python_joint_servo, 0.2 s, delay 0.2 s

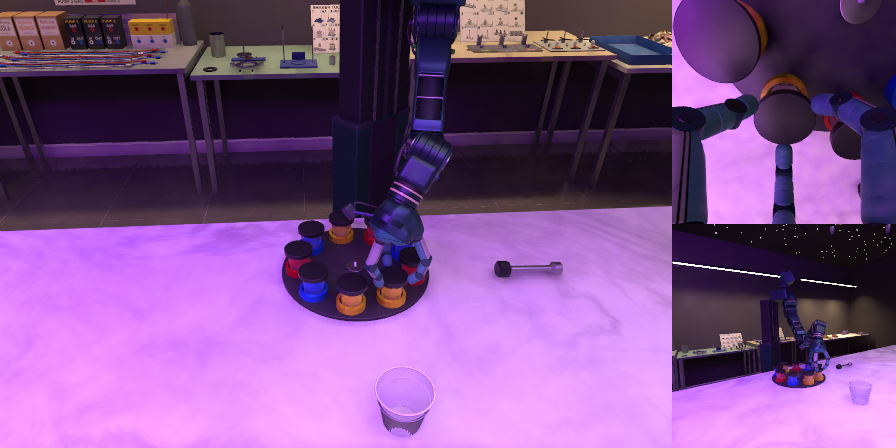R joints 52 42 80 -25 -89 -146, 379 -462 75, 0 0 -100, 6 100 0, 56, tips 0 -35 152, 32 18 152, -32 19 152. Torso joints 695. Base. Camera 855 -1058 671, -62 57 -54, 68 73 0
arm.servo_j([0.912, 0.726, 1.398, -0.435, -1.557, -2.549])
arm.gripper.move(0.056)
arm.move_thumb(0.000, -0.035, 0.152)
arm.move_index(0.032, 0.018, 0.152)
arm.move_middle(-0.032, 0.019, 0.152)
torso.move(0.695)
base.move(0.000, 0.000, 0.000)

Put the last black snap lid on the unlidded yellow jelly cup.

arm.servo_j([0.912, 0.733, 1.405, -0.435, -1.568, -2.554])
arm.gripper.move(0.063)
arm.move_thumb(0.000, -0.039, 0.153)
arm.move_index(0.034, 0.020, 0.153)
arm.move_middle(-0.035, 0.020, 0.153)
